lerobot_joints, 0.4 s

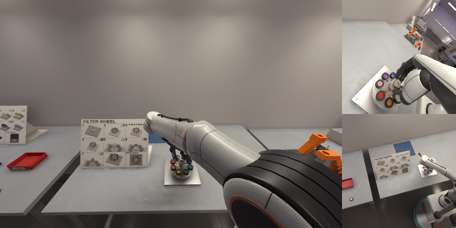R joints -29 1 109 -67 105 86, 483 81 111, -1 -1 -100, 12 -99 1, 39, tips 21 36 176, 33 96 178, 9 96 178, -14 57 94, -30 56 84. Torso joints 384. Base. Camera 32 155 629, 88 -2 -47, -3 -100 0
{"j1.pos": -28.6, "j2.pos": 0.9, "j3.pos": 109.4, "j4.pos": -67.2, "j5.pos": 105.0, "j6.pos": 85.5, "grip.pos": 28, "thumb_x.pos": 20.8, "thumb_y.pos": 36.2, "thumb_z.pos": 176.2, "index_x.pos": 33.4, "index_y.pos": 96.1, "index_z.pos": 178.1, "middle_x.pos": 9.0, "middle_y.pos": 96.3, "middle_z.pos": 178.0, "ring_x.pos": -14.2, "ring_y.pos": 56.7, "ring_z.pos": 93.8, "little_x.pos": -30.4, "little_y.pos": 56.0, "little_z.pos": 83.7, "t1.pos": 383.9, "forward.pos": 0.0, "left.pos": 0.0, "turn_left.pos": 0.0}

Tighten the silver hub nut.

{"j1.pos": -28.5, "j2.pos": -0.8, "j3.pos": 107.7, "j4.pos": -68.9, "j5.pos": 107.9, "j6.pos": 81.3, "grip.pos": 28, "thumb_x.pos": 20.9, "thumb_y.pos": 35.9, "thumb_z.pos": 176.2, "index_x.pos": 33.7, "index_y.pos": 95.7, "index_z.pos": 178.0, "middle_x.pos": 8.8, "middle_y.pos": 96.8, "middle_z.pos": 178.2, "ring_x.pos": -14.3, "ring_y.pos": 56.8, "ring_z.pos": 93.7, "little_x.pos": -30.4, "little_y.pos": 55.0, "little_z.pos": 84.9, "t1.pos": 384.0, "forward.pos": 0.1, "left.pos": 0.0, "turn_left.pos": 0.0}
